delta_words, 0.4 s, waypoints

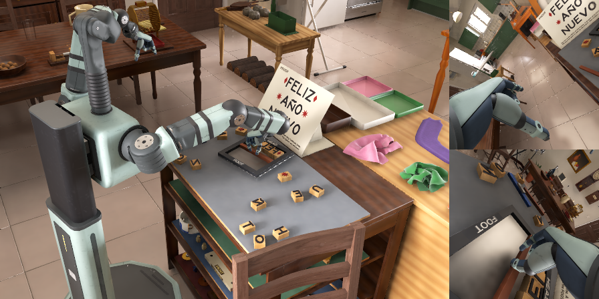R 119 1059 1585, 0 100 0, -71 0 70, 12, tips 13 22 105, 12 57 105, 6 36 62, -8 34 55. L -321 776 1864, 0 100 0, -70 0 -71, 60, tips 13 11 103, 13 -88 104, 5 -37 62, -8 -34 55. Base. Camera 1108, 0 55 83, 100 0 0

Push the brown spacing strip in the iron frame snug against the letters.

R down 15 away 5 tipaway 0 open 1i500500500m500500500r500500500 L right 0 open 1t500500500i500499500m500500500r500500500 B500500500
